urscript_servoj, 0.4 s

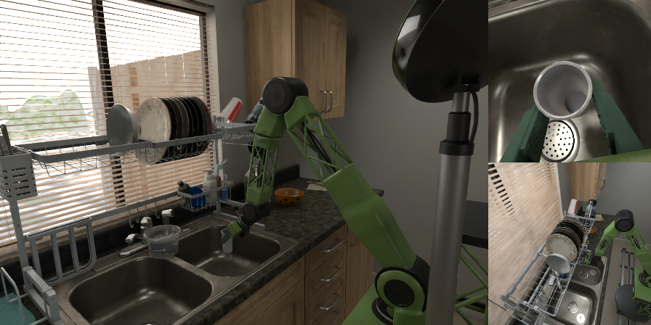R joints -3 32 136 1 -33 0, 773 34 904, 71 3 -71, 4 -100 0, 47. Torso joints 577. Base. Camera -153 941 1507, 65 -73 -20, -75 -66 -3
servoj([-0.0518, 0.5609, 2.3801, 0.0198, -0.5831, -0.0083])
rq_move(139)
set_torso([0.577])
set_base([0.000, 0.000, 0.0000])

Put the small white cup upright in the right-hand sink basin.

servoj([-0.0505, 0.6977, 2.3358, 0.0013, -0.6827, 0.0030])
rq_move(167)
set_base([0.000, 0.000, -0.0001])
